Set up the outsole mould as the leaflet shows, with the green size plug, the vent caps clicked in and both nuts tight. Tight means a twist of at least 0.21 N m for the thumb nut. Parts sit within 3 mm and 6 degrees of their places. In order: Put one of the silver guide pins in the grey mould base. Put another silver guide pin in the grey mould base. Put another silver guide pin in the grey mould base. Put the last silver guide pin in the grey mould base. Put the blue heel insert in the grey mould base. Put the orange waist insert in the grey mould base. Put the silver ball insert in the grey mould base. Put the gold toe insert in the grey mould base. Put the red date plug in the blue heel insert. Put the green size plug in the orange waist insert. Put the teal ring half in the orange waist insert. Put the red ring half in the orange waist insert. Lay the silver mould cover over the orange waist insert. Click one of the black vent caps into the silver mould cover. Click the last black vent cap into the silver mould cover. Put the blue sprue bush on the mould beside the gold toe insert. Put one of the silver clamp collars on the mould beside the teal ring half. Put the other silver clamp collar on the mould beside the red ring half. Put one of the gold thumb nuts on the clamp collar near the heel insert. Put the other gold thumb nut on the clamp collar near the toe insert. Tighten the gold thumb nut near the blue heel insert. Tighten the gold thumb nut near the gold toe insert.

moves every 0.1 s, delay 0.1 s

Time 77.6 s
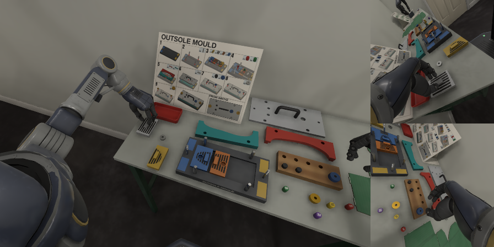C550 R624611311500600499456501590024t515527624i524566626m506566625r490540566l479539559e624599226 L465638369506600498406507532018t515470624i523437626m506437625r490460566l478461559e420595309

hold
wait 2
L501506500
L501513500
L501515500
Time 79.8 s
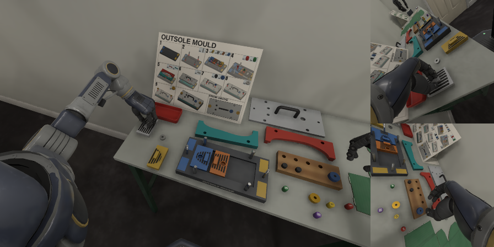C550 R624611311500600499456500590024t515527624i524566626m506566625r490540566l479539559e624599226 L466644370505600498406506532007t515465625i525443626m507443625r490460563l479461556e421597310

L499500499r500500497l500500498
L499497498r500500497l500500498
L499493498
L500489499r500499498l500499498
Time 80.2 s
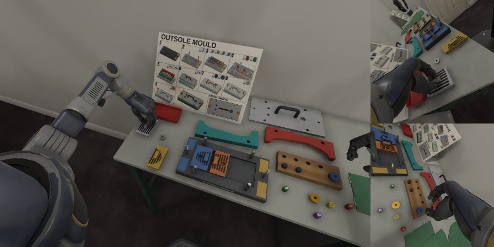C550 R624611311500600499456501590024t515527624i524566626m506566625r490540566l479539559e624599226 L466643370506600498406506532007t515465625i525444626m507443625r491460559l479461554e421597309

L500490499
hold
Lt504472488r499499499l500499499
hold
L500497499
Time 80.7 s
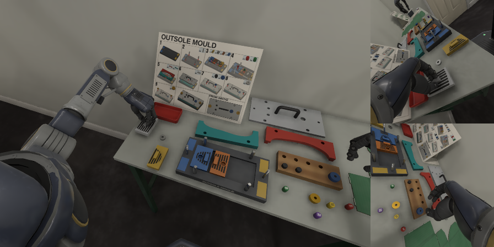C550 R624611311500600499456501590024t515527624i524566626m506566625r490540566l479539559e624599226 L466641370506600498406506532007t515465625i525444626m507443625r490459557l478459552e421597309

L503488497r500499499l500499499
L508478494e496494501
L519473488e496496499
L530473481501500500500e499501498
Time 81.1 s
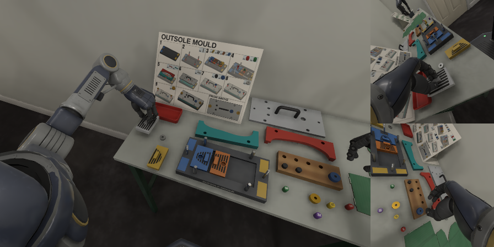C550 R624611311500600499456501590024t515527624i524566626m506566625r490540566l479539559e624599226 L468634368506600498406506532007t515465625i525444626m507443625r490458556l478458551e420595309

L537476477e503506498
L539481475501500499500e505507499
L541486474501500499500e507507500
L542489474501500499500e509506502
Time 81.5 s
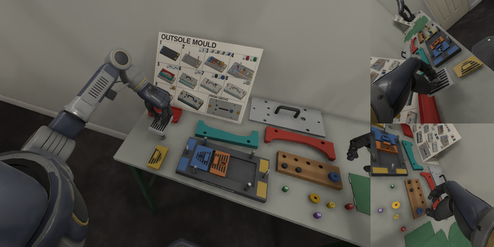C550 R624611311500600499456501590024t515527624i524566626m506566625r490540566l479539559e624599226 L485625359506600500406506532007t515465625i525444626m507443625r490458556l478458551e420597308

L543491474501500499500e511506503
L543493473501500499500e513506504
L543494472501500499500e514505506
L542495472501500499500e516505507
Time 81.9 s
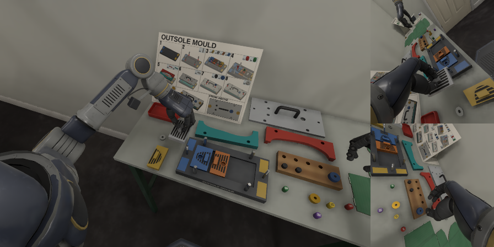C550 R624611311500600499456501590024t515527624i524566626m506566625r490540566l479539559e624599226 L504622348506600501406506533007t515465625i525444626m507443625r490458556l478458551e425600310

L542497473501500499500e518504508
L542499473501500499500e520503509
L542501473502500499500e522502509
L542503473e523502509
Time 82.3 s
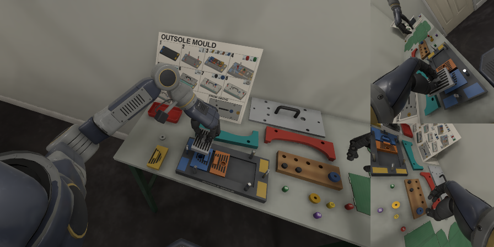C550 R624611311500600499456501590024t515527624i524566626m506566625r490540566l479539559e624599226 L524622337507600503406506533007t515465625i525444626m507443625r490458556l478458551e433602313

L541506473501500499500t505472488r500499500e525503507
L539510474501500499500e526505505
L535515476501500499500e523506502
L529519481501500499500e520507500
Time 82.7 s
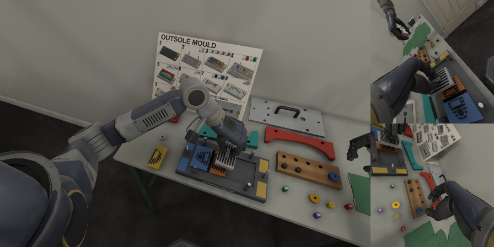C550 R624611311500600499456501590024t515527624i524566626m506566625r490540566l479539559e624599226 L542626326508600505406506533007t516465625i525443626m507443625r490457556l478458551e443603317

L518519488e512507497
L508516494501500499500
L501508498
hold
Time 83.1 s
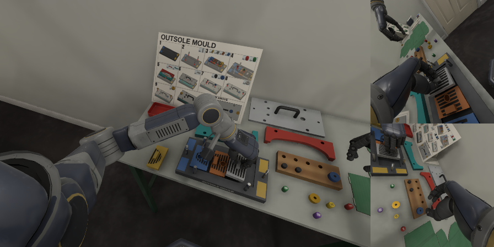C550 R624611311500600499456500590024t515527624i524566626m506566625r490540566l479539559e624599226 L550634321508599506406506533000t517456622i524448624m507448623r490457556l478458551e449606316

L498500500t501483492m499506497
hold
Lt499503503i500502501m500499503r500503510l501503509
Lt499503503
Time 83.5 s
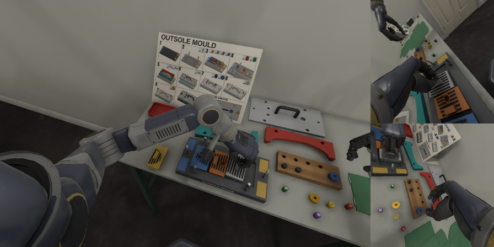C550 R624611311500600499456500590024t515527624i524566626m506566625r490540566l479539559e624599226 L550634322509599506406506533000t516454622i524448624m506450622r490457556l478458551e449606316

Lt499503501i499500500m500498501
Lt500489496i498507498m500505498r500499500l500500501
L499500499t502479491i497511495m499510495r500500497l500500497
Lt502476489i496514494m499511494r500500497l501500497
